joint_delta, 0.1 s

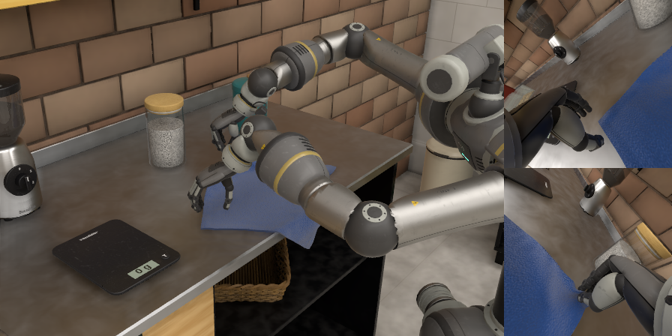R joints -30 126 55 96 76 -50 51, 766 -284 457, 0 0 -100, 100 -2 0, 0, tips 12 29 104, 18 39 105, 3 38 105, -10 38 102, -24 40 92. L joints 111 17 -69 81 48 -81 49, 797 -10 458, 0 0 -100, -98 17 0, 42, tips 13 -12 105, 18 -66 105, 3 -67 105, -11 -67 102, -23 -69 92. Torso joints 125. Camera 794 1092 1093, -6 -89 -45, -100 7 1

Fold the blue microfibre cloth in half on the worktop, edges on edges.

R501499500501500499501501t505533482i496481489m501490494r500500500l500500500 L493453486434457501552501t500500500i500500500m500500501
